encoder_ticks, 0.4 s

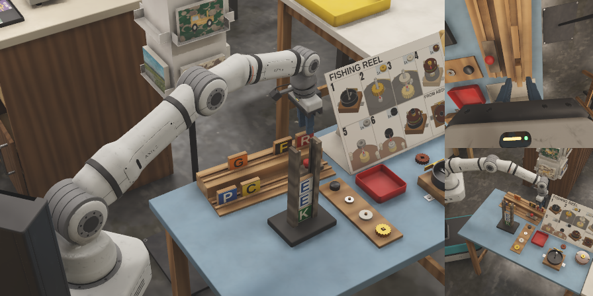R joints 27 67 42 -2 67 19, 736 -350 896, 6 -6 -100, 71 71 0, 30. Torso joints 511. Base. Camera -924 -716 2177, 73 27 -63, 33 -94 -3
2354,2809,2529,2029,2805,2261,30,511,0,0,2048

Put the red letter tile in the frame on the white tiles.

2352,2833,2529,2023,2779,2266,30,511,0,0,2048
